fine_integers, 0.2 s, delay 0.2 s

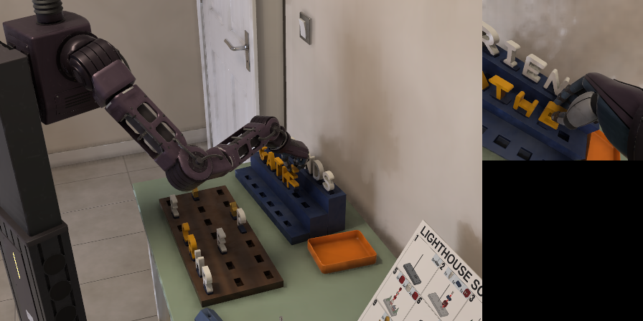R 540 -304 165, 11 18 -98, 95 -30 5, 8, tips 13 29 105, 20 49 106, 5 50 105, -8 36 47, -18 35 43. Base. Camera -541 -1447 1063, 54 69 -48, 77 -64 -4
53990,-30409,16522,-24452,-18101,-2979,805,1288,2886,10450,2027,4930,10609,531,4973,10479,-824,3588,4705,-1838,3547,4300,0,0,0

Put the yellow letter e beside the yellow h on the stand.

54799,-30633,14930,-24512,-18082,-2969,0,1498,5080,9557,1756,3580,10095,508,4020,10040,-831,3606,4694,-1814,3551,4306,26,1,1
